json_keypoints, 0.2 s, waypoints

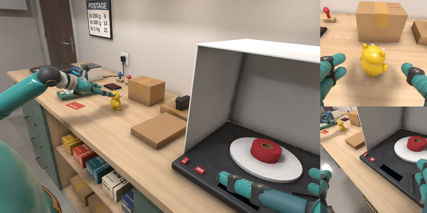R 391 -294 207, 57 70 -43, 75 -66 -9, 126, tips 0 -75 146, 12 74 147, -12 74 147. L 549 412 102, 89 3 -46, 3 -100 0, 85, tips 0 52 146, 12 -51 147, -12 -51 147. Camera 122 -305 411, 68 60 -42, 68 -73 5
{"right": {"points": [323.1, -378.1, 258.0, 336.6, -245.5, 213.4, 445.7, -341.8, 199.8], "thumb": [0.0, -74.9, 145.6], "index": [11.5, 73.6, 146.7], "middle": [-11.5, 73.6, 146.7]}, "left": {"points": [442.3, 409.1, 157.2, 550.4, 359.5, 102.3, 547.4, 464.8, 102.3], "thumb": [0.0, 51.8, 145.5], "index": [11.5, -50.5, 146.7], "middle": [-11.5, -50.6, 146.6]}}

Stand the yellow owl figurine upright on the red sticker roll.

{"left": {"points": [483.3, 411.2, 133.9, 591.4, 365.1, 79.1, 588.6, 463.5, 79.1], "thumb": [0.0, 47.8, 145.5], "index": [11.5, -48.5, 146.7], "middle": [-11.5, -48.6, 146.6]}}
